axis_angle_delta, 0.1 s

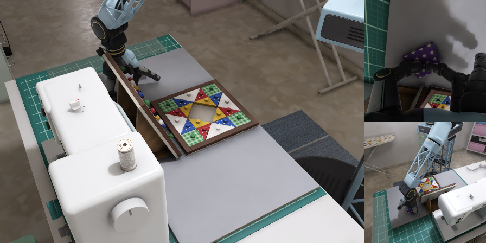R 734 288 35, -1 -8 -100, -18 -98 8, 6, tips 0 -18 157, 30 119 162, 0 12 159, -30 119 162. Camera 7 1019 863, 41 -60 -69, -84 -55 -2

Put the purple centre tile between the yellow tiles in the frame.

position: 0.0 0.0 0.0; gripper: 0.0; thumb: 0.0 0.3 -0.1; index: 0.0 -0.8 0.5; middle: 0.0 -0.3 -0.1; ring: 0.0 -0.7 0.5
